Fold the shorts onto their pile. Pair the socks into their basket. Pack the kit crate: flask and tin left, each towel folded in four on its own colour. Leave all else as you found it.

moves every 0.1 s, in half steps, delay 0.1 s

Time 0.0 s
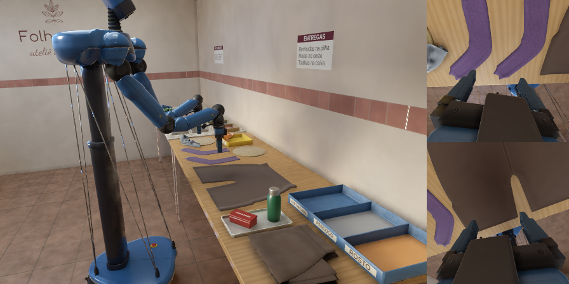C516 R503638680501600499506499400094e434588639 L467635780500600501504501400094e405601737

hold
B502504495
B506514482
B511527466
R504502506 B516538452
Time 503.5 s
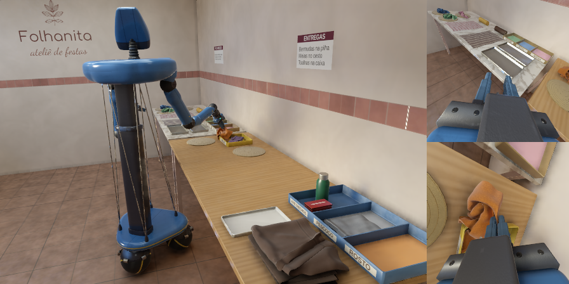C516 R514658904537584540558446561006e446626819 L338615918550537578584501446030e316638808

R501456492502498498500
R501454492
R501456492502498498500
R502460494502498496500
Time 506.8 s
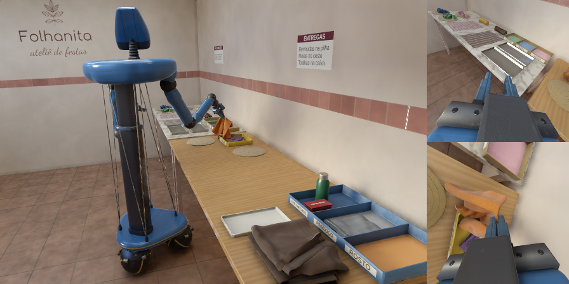C516 R513632901540579546552439560006e448624820 L338615918550537578584501446030e316638808

R494438498506498494500
R494438498506498494500
R492440497506498494500
R492444497506498494500
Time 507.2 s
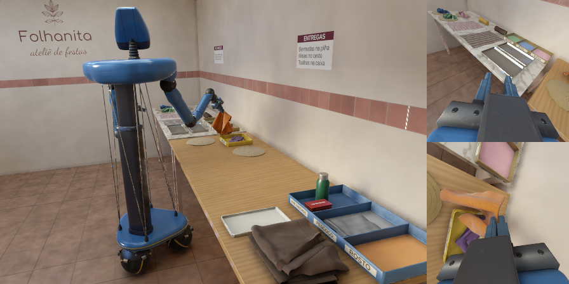C516 R512620901543575550549434557006e449623822 L338615918550537578584501446030e316638808

R494448500506496494500
R494450500506496494500
R492452499506496494500
R490452499506496494500
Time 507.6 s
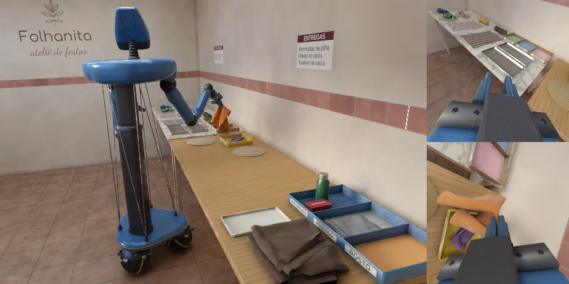C516 R511608901545571554545430555006e450621824 L338615918550537578584501446030e316638808

R488452499508496495500
R484456501508496495500
R484460501506496494500
R482464501508494495500
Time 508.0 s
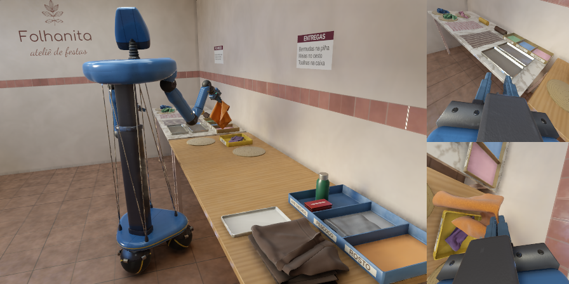C516 R508598901546566560540425552006e451620825 L338615918550537578584501446030e316638808

R478470503508492493500
R474476506506490494500
R467478512506486496500
R457478517506482496500
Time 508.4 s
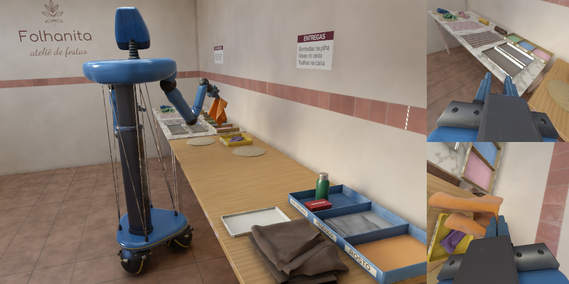C516 R503591901545560566534420550006e450620826 L338615918550537578584501446030e316638808

R447478521506480496500
R438480526508478499500
R432482532508478499500
R426486533508478497500
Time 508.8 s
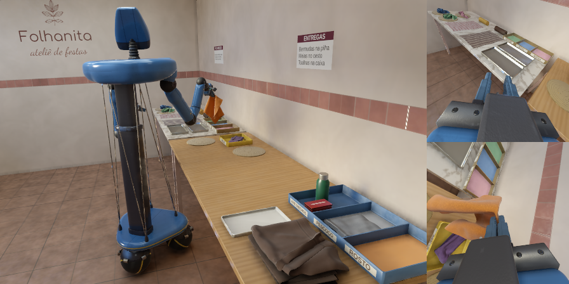C516 R492586906536556575524417550006e448620827 L338615918550537578584501446030e316638808

R424488531508478497500
R426494529506478496500
R430498526506480496500
R430500524504482498500
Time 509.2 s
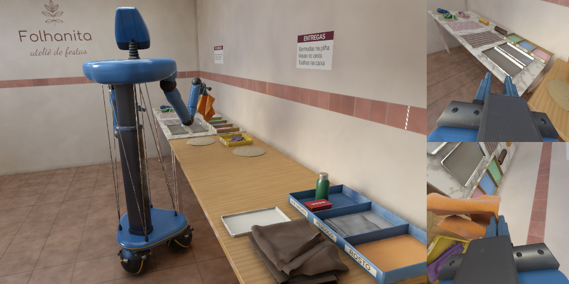C516 R475584913524551583514414549006e442622828 L338615918550537578584501446030e316638808

R428500524502482500500
R422498523502482500500
R416498523502482500500
R414498523502484500500
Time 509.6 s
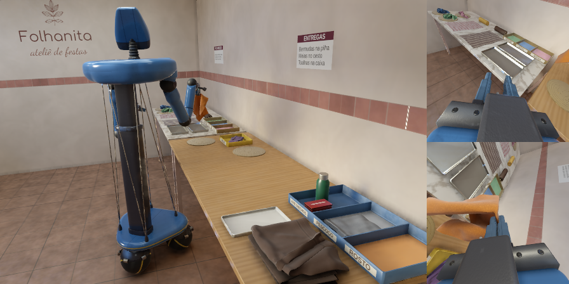C516 R459584918513549586507413548006e436623829 L338615918550537578584501446030e316638808

R418500523502484500500
R423500521502484500500
R429500520502486500500
R435498518502486500500
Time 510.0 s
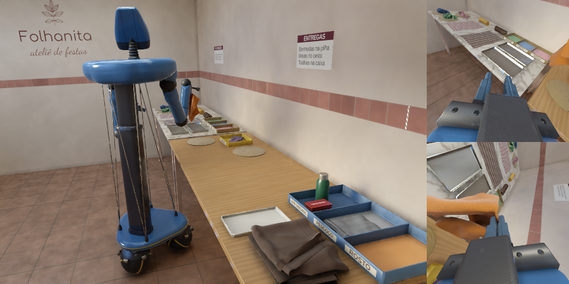C516 R441584923502548588501412548006e430623831 L338615918550537578584501446030e316638808

R439498516502488500500
R447498513502492500500
R459500509502492500500
R478500505
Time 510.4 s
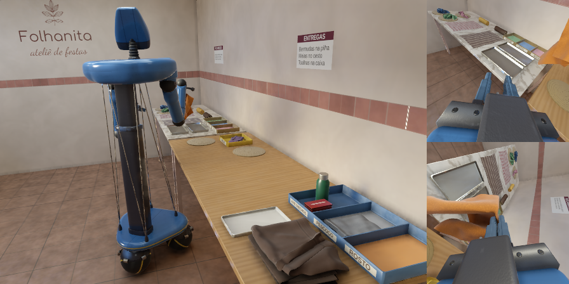C516 R427584927495546588497411546006e424623832 L338615918550537578584501446030e316638808

R494500502
hold
hold
hold
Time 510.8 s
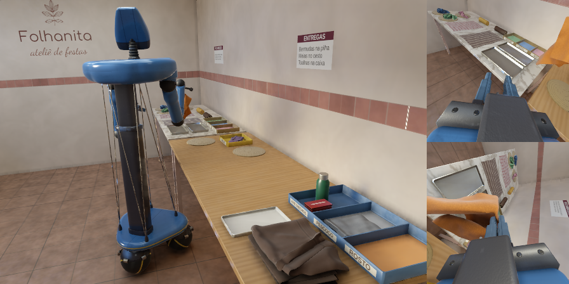C516 R424584928493546589496411546006e423623832 L338615918550537578584501446030e316638808

hold
hold
hold
hold
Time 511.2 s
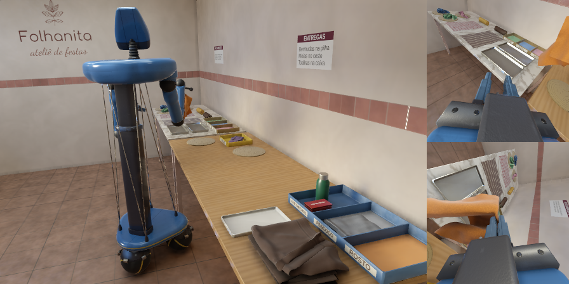C516 R424584928493546589496411546006e423623832 L338615918550537578584501446030e316638808

hold
hold
hold
hold
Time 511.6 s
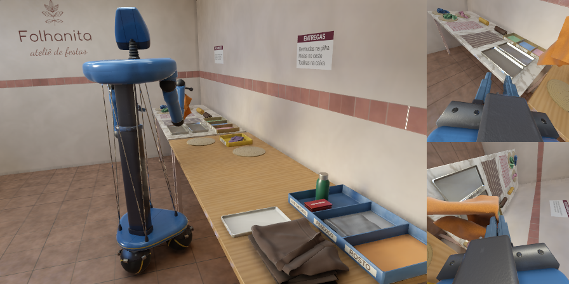C516 R424584928493546589496411546006e423623832 L338615918550537578584501446030e316638808

hold
hold
hold
hold
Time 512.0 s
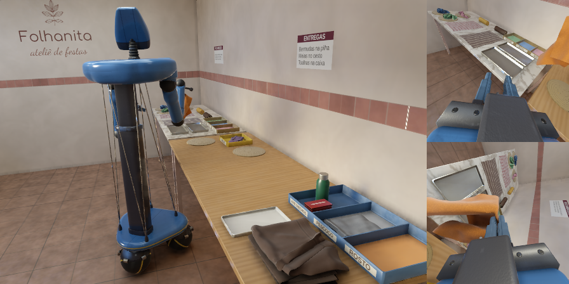C516 R424584928493546589496411546006e423623832 L338615918550537578584501446030e316638808

hold
hold
hold
hold
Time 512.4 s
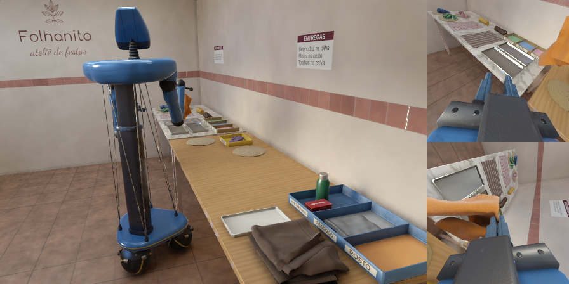C516 R424584928493546589496411546006e423623832 L338615918550537578584501446030e316638808

hold
hold
hold
hold
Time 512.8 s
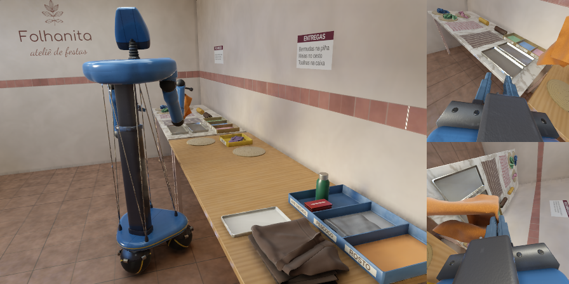C516 R424584928493546589496411546006e423623832 L338615918550537578584501446030e316638808

hold
hold
hold
hold
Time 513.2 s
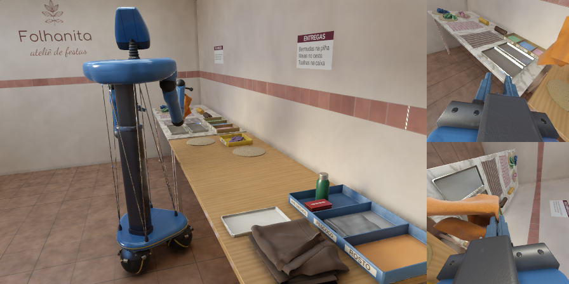C516 R424584928493546589496411546006e423623832 L338615918550537578584501446030e316638808

hold
hold
hold
hold
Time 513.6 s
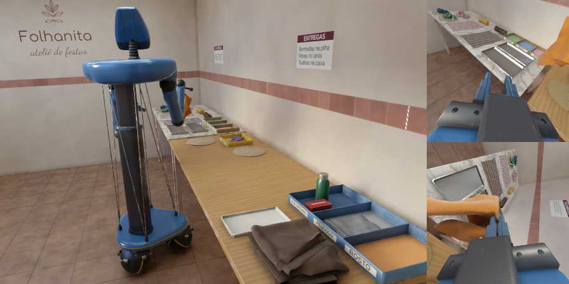C516 R424584928493546589496411546006e423623832 L338615918550537578584501446030e316638808

hold
hold
hold
hold
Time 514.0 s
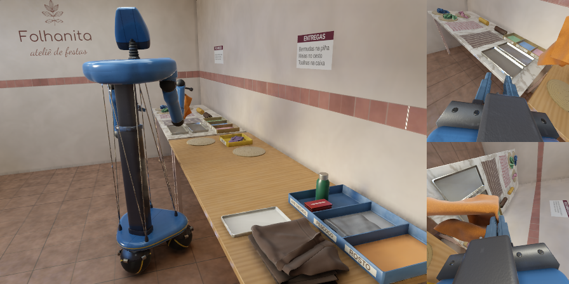C516 R424584928493546589496411546006e423623832 L338615918550537578584501446030e316638808

hold
hold
hold
hold
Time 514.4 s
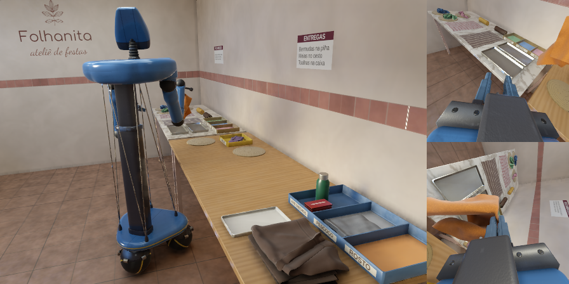C516 R424584928493546589496411546006e423623832 L338615918550537578584501446030e316638808

hold
hold
hold
hold
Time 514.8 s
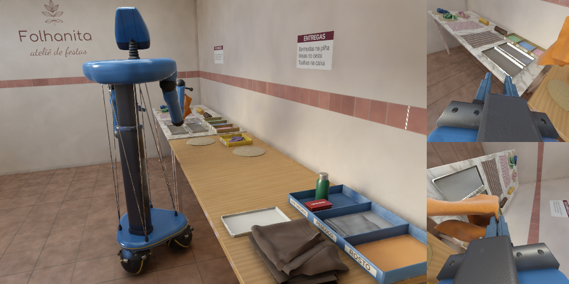C516 R424584928493546589496411546006e423623832 L338615918550537578584501446030e316638808

hold
hold
hold
hold
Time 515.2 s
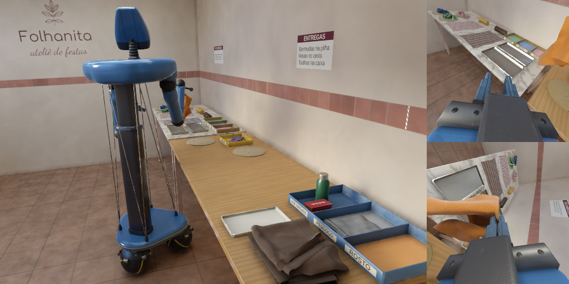C516 R424584928493546589496411546006e423623832 L338615918550537578584501446030e316638808

R500494500 L500494500
R500484500e500484502 L500484500e500484500
R500470500e500468500 L500470500e500468498
R500458498e500458502 L500458498e500460500
